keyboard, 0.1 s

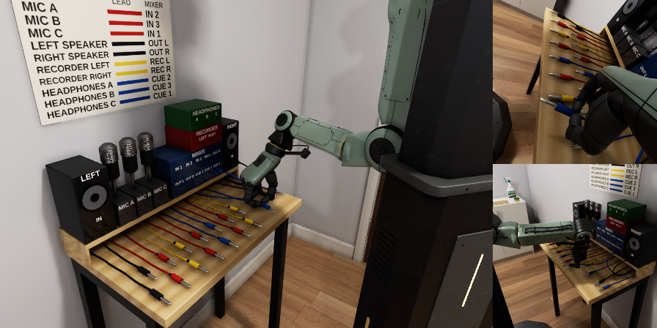R 54 497 846, 10 100 2, -90 10 -42, 0, tips 22 46 128, 26 65 130, 8 54 76, -14 52 68. Base. Camera 539, 1 39 92, 100 -2 0

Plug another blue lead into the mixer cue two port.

> a6 r3 w3 e7 l1
